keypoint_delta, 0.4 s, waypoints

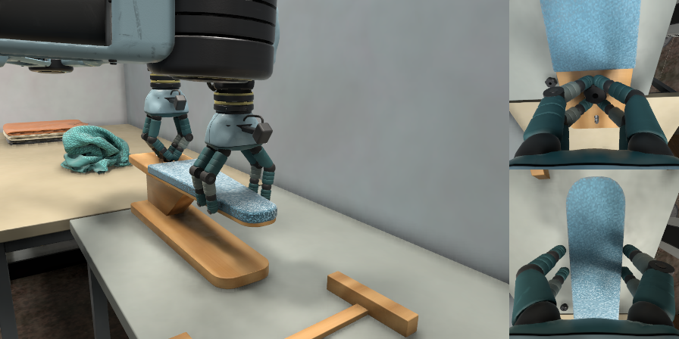R -30 204 617, 0 100 0, -84 0 -55, 77, tips 19 -46 131, 19 47 131, -19 47 131, -19 -47 131. L -178 185 840, 0 100 0, -87 0 -50, 0, tips 21 6 128, 19 -7 131, -19 -9 129, -19 11 131. Base. Camera 1115, 0 25 97, 100 -1 0

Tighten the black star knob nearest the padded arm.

R499500500504499503497500498t500500499i500500500m500500500r500500500 L499497500481501489518501511t497514504i500488500m500491502r500506500 B500500500
